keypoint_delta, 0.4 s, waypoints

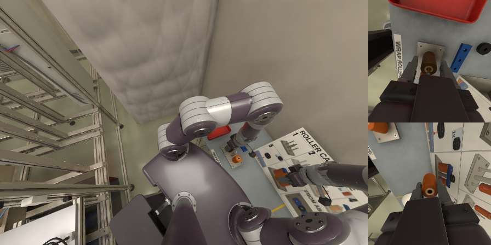R 489 656 35, 0 100 0, 93 0 37, 38. L 291 746 212, 0 100 0, 93 0 37, 58. Base. Camera 1689, 0 89 46, 100 0 0

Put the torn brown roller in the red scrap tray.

R499499499513501506488501496 L499504499500499500500499500 B500500500
